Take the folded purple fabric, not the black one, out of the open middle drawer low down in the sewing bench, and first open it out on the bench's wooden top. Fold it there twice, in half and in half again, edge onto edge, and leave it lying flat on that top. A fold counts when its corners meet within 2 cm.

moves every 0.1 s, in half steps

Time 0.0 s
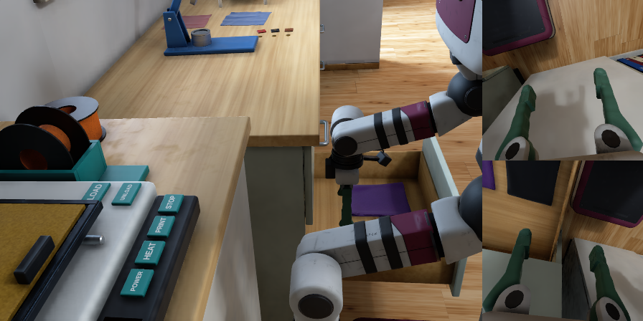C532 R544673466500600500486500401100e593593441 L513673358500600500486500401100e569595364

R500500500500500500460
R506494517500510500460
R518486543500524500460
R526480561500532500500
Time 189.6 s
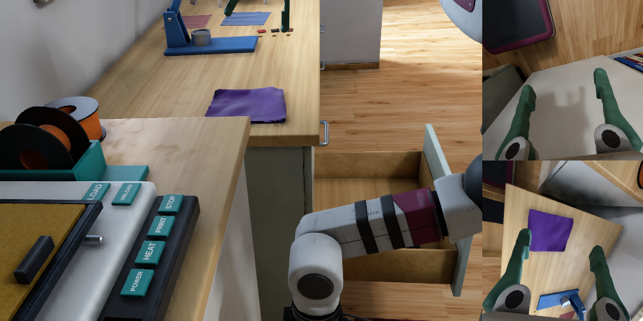C532 R501568486465593486406466510100e567552516 L513665358500600500486500401100e569586363

hold
hold
hold
hold
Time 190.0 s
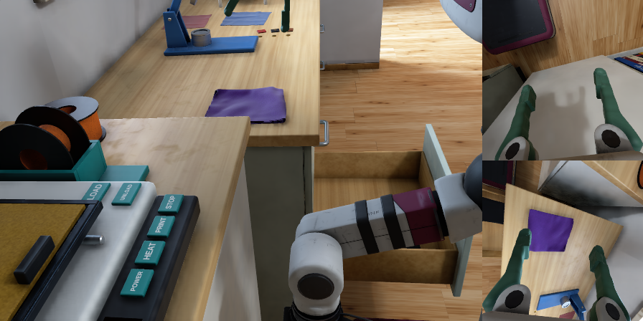C532 R501568486465593486406466510100e567552516 L513665358500600500486500401100e569586364

hold
hold
hold
hold
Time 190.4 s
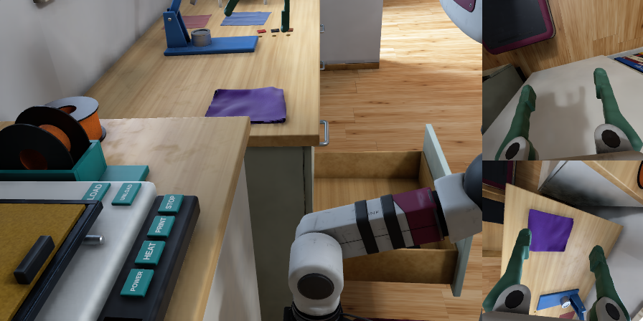C532 R501568486465593486406467510100e567552516 L513665358500600500486500401100e569586364

hold
hold
hold
hold
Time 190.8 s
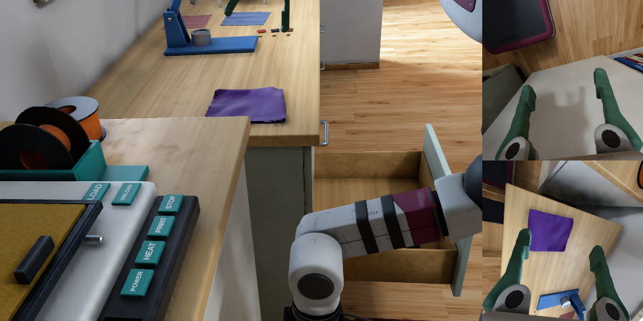C532 R501568486465593486406467510100e567552516 L513665358500600500486500401100e569586364

done
